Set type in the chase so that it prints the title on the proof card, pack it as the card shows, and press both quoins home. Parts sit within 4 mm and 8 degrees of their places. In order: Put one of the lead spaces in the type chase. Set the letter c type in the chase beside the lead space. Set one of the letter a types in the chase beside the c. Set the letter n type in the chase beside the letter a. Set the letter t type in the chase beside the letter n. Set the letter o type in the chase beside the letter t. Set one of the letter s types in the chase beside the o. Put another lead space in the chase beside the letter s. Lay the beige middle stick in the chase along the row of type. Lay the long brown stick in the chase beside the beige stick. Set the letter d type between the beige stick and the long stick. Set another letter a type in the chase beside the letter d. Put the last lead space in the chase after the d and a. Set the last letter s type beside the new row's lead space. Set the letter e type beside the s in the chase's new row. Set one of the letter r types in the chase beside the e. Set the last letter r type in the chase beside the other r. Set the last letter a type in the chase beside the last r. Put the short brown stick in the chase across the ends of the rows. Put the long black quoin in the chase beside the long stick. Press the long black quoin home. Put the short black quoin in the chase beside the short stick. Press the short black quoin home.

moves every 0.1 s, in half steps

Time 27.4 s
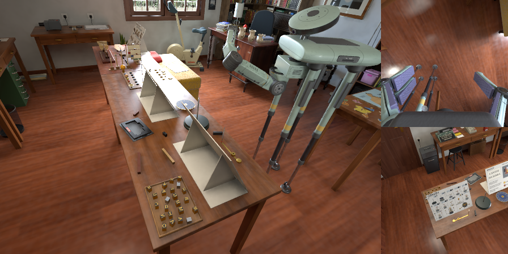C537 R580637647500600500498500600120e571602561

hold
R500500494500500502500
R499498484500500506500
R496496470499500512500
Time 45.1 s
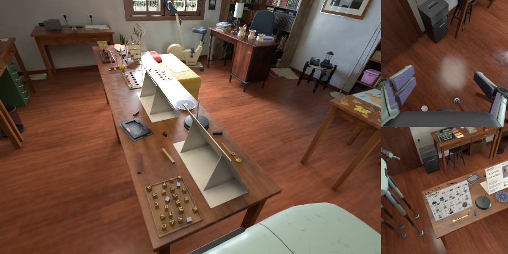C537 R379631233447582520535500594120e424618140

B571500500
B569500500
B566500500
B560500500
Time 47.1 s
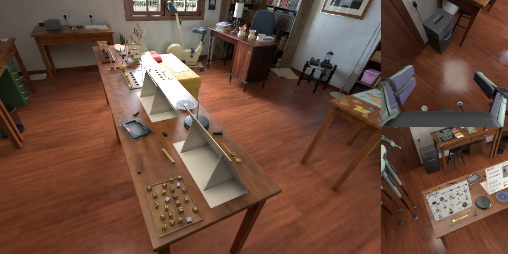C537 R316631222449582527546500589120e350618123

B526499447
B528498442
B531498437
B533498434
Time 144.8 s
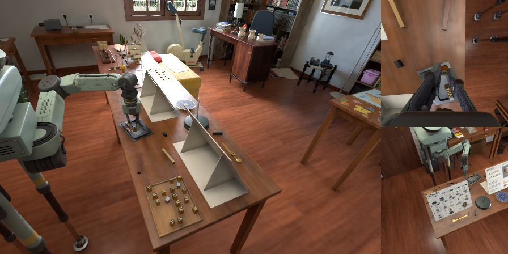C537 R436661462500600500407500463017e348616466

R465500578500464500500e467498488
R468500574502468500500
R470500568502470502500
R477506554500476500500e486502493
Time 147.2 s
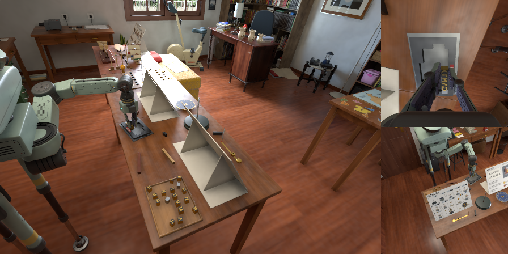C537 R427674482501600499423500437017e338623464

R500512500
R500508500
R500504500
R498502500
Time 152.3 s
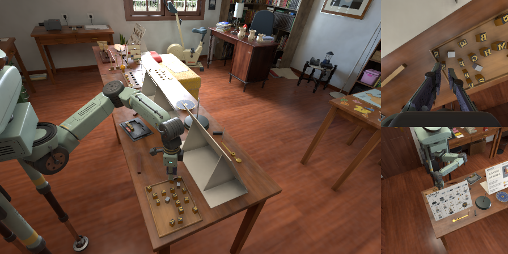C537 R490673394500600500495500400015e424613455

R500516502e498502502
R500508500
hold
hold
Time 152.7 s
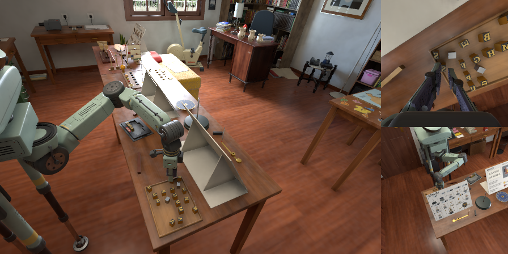C537 R490675394500600500495500400015e424613455

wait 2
R500502502
R500504504
R500508504
R500510502
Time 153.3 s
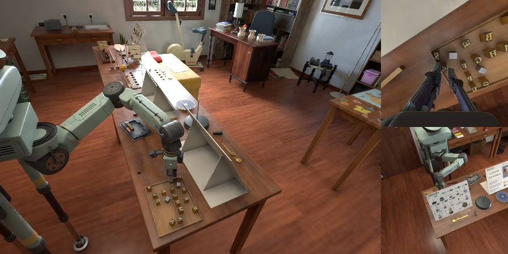C537 R490676394500600500495500400015e423613455

R500512500
R500512500
R500510500
R500508500
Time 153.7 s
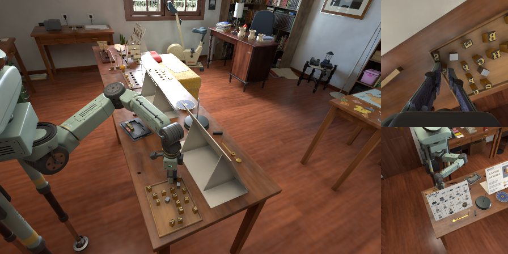C537 R490678394500600500495500400015e424615456

R500508500
R500506500
R500504500
hold
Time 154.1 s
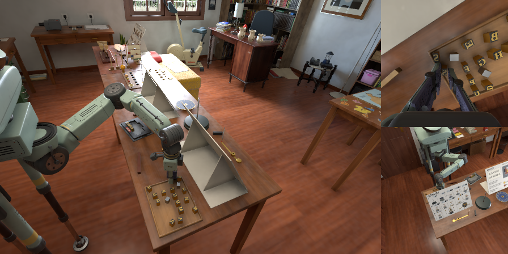C537 R490680394500600500495500400015e424615456

hold
hold
R500500500500500500493
hold
hold
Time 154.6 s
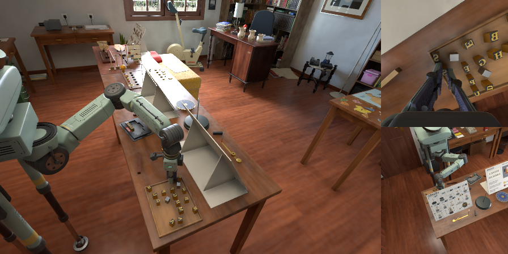C537 R490680394500600500495500400011e424615456

hold
hold
R500500500500500500497
hold
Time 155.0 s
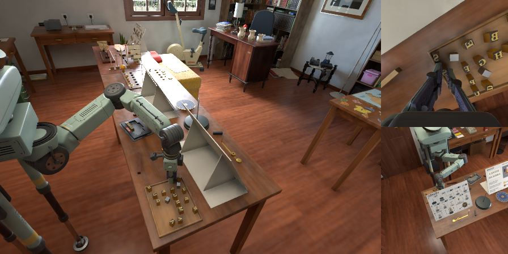C537 R490680394500600500495500400010e424615456

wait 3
R500492500
R500484498
R500472498
R500462500e494478496
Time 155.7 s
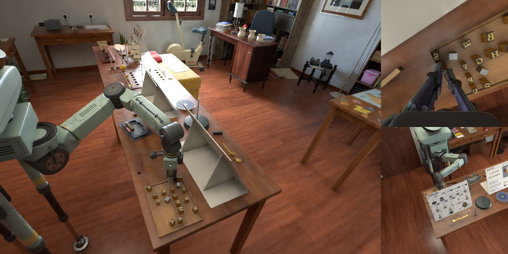C537 R490677394500600500495500400010e424614456

R500450502
R500442502
R496442506500504500500
R489450515500512500500
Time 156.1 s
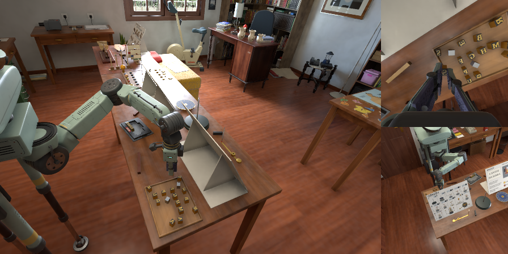C537 R490665395500600500494500400010e422609455

R480470529500522500500e469494516
R472490540500532500500
R467500546500538500500
R467502548500540500500
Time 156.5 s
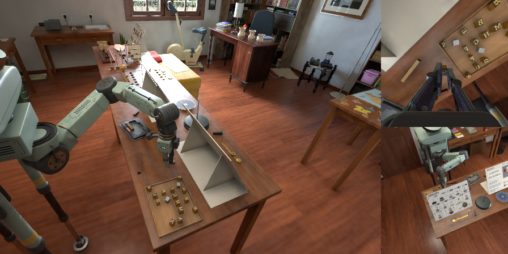C537 R484661402501600500473500404010e415611459

R467502550500540500500e454518529
R467500548500538502500
R465500550500540502500
R465500550500540500500
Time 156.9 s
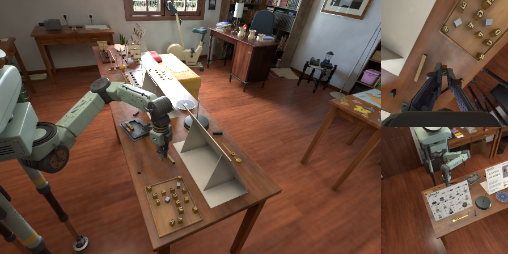C537 R477661413500600500447500415010e405615465

R465500548500538500500e451520521
R463498548500538500500
R465500548500540500500e443494512
R465502548500540500500e442488508
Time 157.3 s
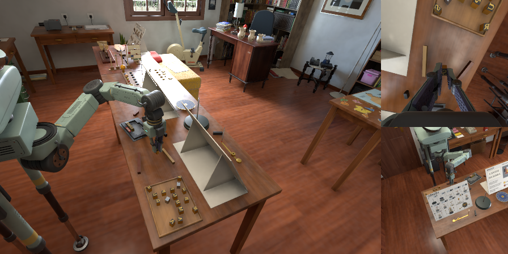C537 R470662423501600499424500434010e393618470

R465500548502538502500
R465500548502538502500e451516511
R467502548500540500500e444496503
R465502548500540500500e442492502
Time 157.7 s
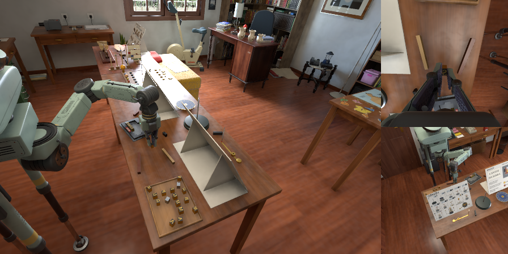C537 R463662433500600499409500458010e382619471

R465500550500540500500
R467498548500540500500e450502501
R469500548500538500500e448488495
R467498548502538500500
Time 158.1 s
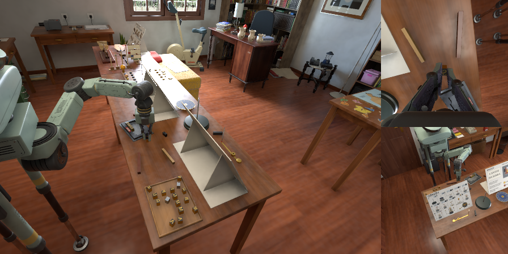C537 R455662444500600499401500486010e371618471

R465500548500540500500e454506497
R465500548500540500500e451490491
R465500548502540502500
R465498548502540500500e460506494
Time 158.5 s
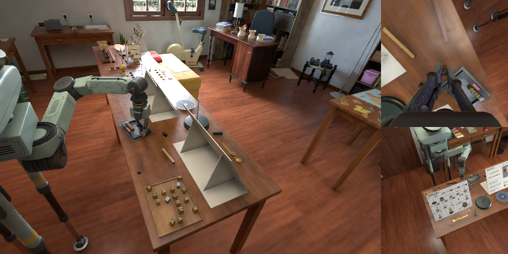C537 R448662454500600499401500514010e361618470

R467500548500540500500e457494489
R467500548500538500500e457488487
R467500548500538500500
R465500548500540500500e463502490
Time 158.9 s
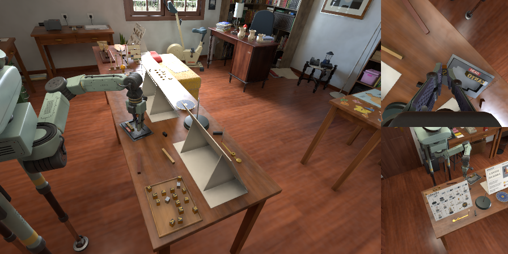C537 R441662464500600499409501542010e352619468

R465502546502538500500e463486484
R465500548502538500500
R469500544500536500500e476510493
R470502540500532500500
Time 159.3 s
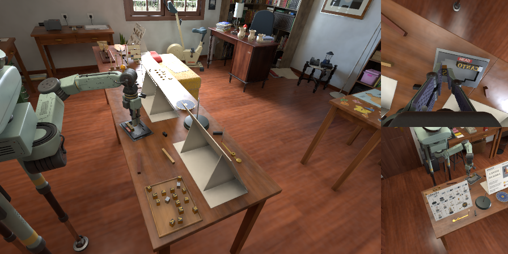C537 R434662474501600499424501565010e346619466

R476506532502528502500
R481512523502522500500
R489526517500512500500
R495536508500506500500e492516500
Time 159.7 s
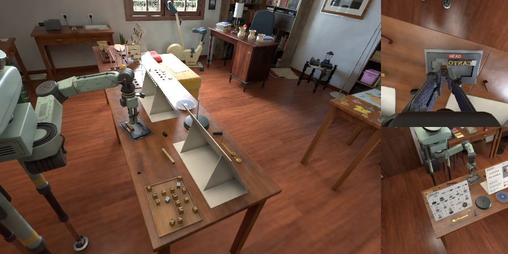C537 R430664479500600500435501576010e342623466

R500538502
R500532500
R500526500
R500518500
